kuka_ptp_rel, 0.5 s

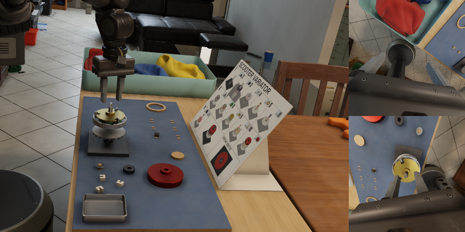R joints 14 124 -24 124 -65 23 26, 282 -570 175, 1 0 -100, -100 -3 -1, 38. L joints 150 -3 -113 102 -47 53 -156, 386 -28 324, 0 0 -100, 0 -100 0, 110. Torso joints 597. Base. Camera -190 -1580 623, 52 75 -40, 85 -52 13

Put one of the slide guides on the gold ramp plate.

R: PTP_REL {A1 6.09, A2 1.83, A3 -12.05, A4 -9.06, A5 -0.19, A6 2.07, A7 -15.68}
L: PTP_REL {A1 -0.03, A2 0.07, A3 -0.04, A4 0.03, A5 0.01, A6 -0.03, A7 -0.05}
